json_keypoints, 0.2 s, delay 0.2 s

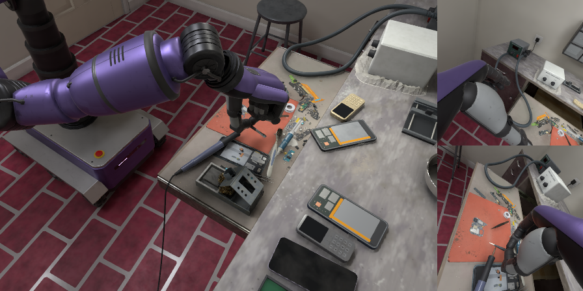R 950 5 68, 9 -4 -99, 42 91 0, 0, tips 30 70 195, 32 93 198, 11 79 110, -18 75 98, -39 73 89. L 740 507 269, 56 -56 -61, -67 -74 7, 168, tips 26 18 216, 37 -182 218, 7 -183 219, -22 -184 213, -49 -181 180. Camera 1205 -576 743, -33 54 -78, 84 55 2
{"right": {"points": [938.8, 9.4, 187.4, 945.8, -4.2, 68.0, 954.2, 13.9, 68.1], "thumb": [29.5, 69.6, 195.1], "index": [32.1, 93.0, 197.7], "middle": [11.2, 78.8, 110.0], "ring": [-18.0, 74.8, 98.4], "little": [-38.7, 72.9, 89.3]}, "left": {"points": [673.7, 574.0, 342.3, 677.4, 437.1, 275.3, 803.2, 576.1, 261.9], "thumb": [26.2, 18.5, 216.2], "index": [36.9, -182.3, 218.3], "middle": [7.0, -182.9, 219.3], "ring": [-21.9, -184.0, 212.7], "little": [-49.1, -180.7, 180.0]}}

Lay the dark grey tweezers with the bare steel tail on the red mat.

{"right": {"points": [901.0, 98.7, 180.9, 904.8, 83.1, 61.5, 917.4, 98.6, 61.6], "thumb": [30.1, 74.0, 193.4], "index": [32.8, 89.1, 195.4], "middle": [11.1, 78.7, 110.2], "ring": [-18.3, 75.3, 98.4], "little": [-37.7, 72.6, 89.9]}, "left": {"points": [673.3, 574.0, 342.1, 677.4, 437.2, 275.0, 802.9, 576.5, 261.9]}}
